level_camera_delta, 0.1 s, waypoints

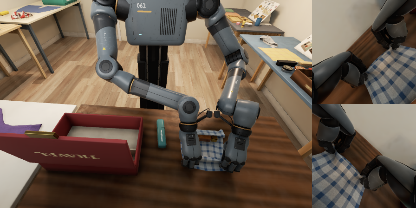R 153 558 274, 1 100 -1, 7 -1 -100, 0, tips 17 43 121, 24 56 124, 6 56 123, -13 53 121. L 283 557 264, -1 100 -1, 28 1 96, 0, tips 17 -44 120, 24 -57 123, 6 -56 123, -13 -54 121. Base. Camera 582, 2 69 73, 100 -3 0

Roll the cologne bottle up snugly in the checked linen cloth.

R501476510502500501500t502512496i499491497m500499499r500500500 L500476508500501500500t501490496i499508497m500502499r500500500 B500500500
